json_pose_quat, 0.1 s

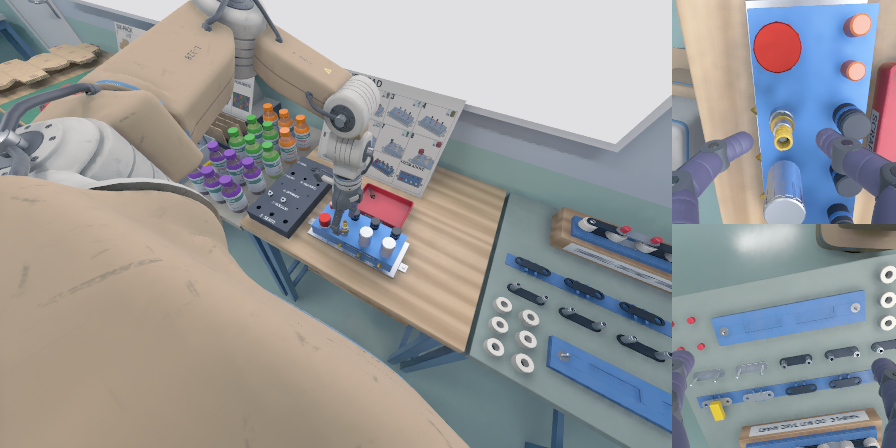R 452 -432 275, 0 0 -100, 0 100 0, 126, tips 0 -74 146, 0 74 147. L 344 283 65, 0 0 -100, 97 23 0, 45, tips 0 32 146, 0 -30 147. Base. Head 44 55. Camera 69 50 573, 41 40 -82, 70 -72 0
{"right": {"position": [0.452, -0.432, 0.275], "rotation": [0.001, 0.000, -1.000, 0.000], "gripper": 0.126, "thumb": [0.000, -0.074, 0.146], "index": [0.000, 0.074, 0.147]}, "left": {"position": [0.344, 0.283, 0.065], "rotation": [0.000, -0.622, -0.783, -0.001], "gripper": 0.045, "thumb": [0.000, 0.032, 0.146], "index": [0.000, -0.030, 0.147]}, "base": [0.000, 0.000, 0.000], "head": [0.769, 0.961]}

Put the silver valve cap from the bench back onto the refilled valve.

{"right": {"position": [0.452, -0.433, 0.275]}, "left": {"position": [0.344, 0.283, 0.067], "gripper": 0.046, "index": [0.000, -0.031, 0.147]}}
